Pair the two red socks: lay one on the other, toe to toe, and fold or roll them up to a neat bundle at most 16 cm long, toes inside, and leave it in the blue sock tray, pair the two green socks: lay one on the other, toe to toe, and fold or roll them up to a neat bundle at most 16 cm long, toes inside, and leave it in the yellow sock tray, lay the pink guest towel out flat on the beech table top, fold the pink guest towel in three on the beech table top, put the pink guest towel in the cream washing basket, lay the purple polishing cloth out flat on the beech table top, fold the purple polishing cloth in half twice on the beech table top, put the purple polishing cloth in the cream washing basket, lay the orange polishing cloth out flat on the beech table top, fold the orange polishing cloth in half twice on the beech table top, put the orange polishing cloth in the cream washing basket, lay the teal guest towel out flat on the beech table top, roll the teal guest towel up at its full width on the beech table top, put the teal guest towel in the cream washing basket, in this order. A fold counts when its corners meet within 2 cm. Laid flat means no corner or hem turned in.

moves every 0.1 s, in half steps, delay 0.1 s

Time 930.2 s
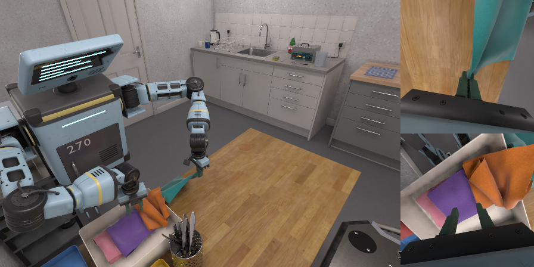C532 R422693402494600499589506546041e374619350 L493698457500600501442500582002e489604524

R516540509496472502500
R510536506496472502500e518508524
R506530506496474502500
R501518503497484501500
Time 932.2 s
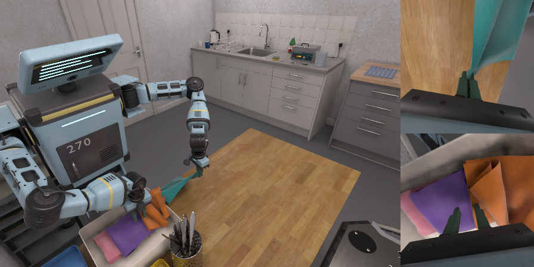C532 R423710405492599494579510561031e378627357 L493698457500600500442500582002e489603524

R511510509498500503500
R510510506498498503500
R507512504
R503512502
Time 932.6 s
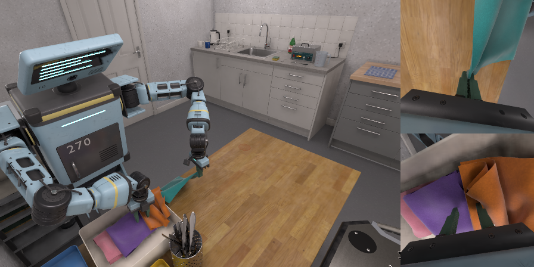C532 R425713407489599492578513561040e381629361 L493698457500600500442500582002e489603524

R502510501
R502506501498500499495
R503502502
R505502503499500502495
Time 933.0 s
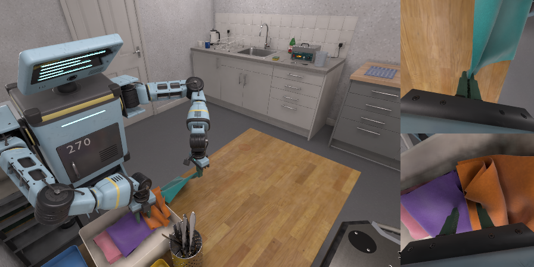C532 R425715407489599492578514561036e381630362 L493698457500600500442500582002e489603524

R505500503499502502495
R506500506499500502495
R507500504
R505502503500500500495
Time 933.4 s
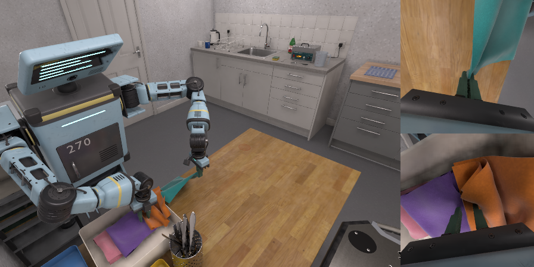C532 R426715408489599491578515561026e383630364 L493698457500600500442500582002e489603524

R503502502501500498500
R504502505502500497495
R504500505502500497500
R504500505505500496495
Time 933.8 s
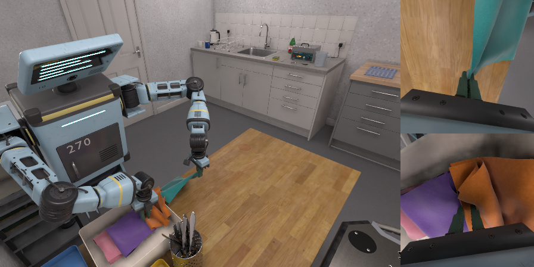C532 R428716409489599492578514561016e383631365 L493698457500600500442500582002e489603524

R503498502506500494500
R503498502503500495497
R503498502502500497500
R502500501501500498497
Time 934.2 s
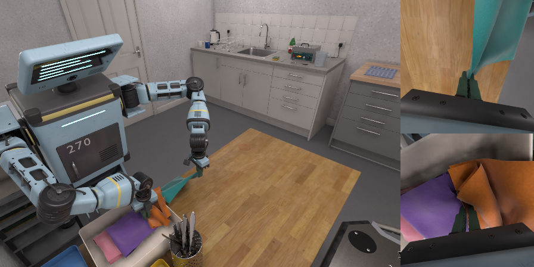C532 R428715410493600494578509561007e382631363 L493698457500600500442500582002e489603524

R500500500
hold
hold
R498502499500500500497
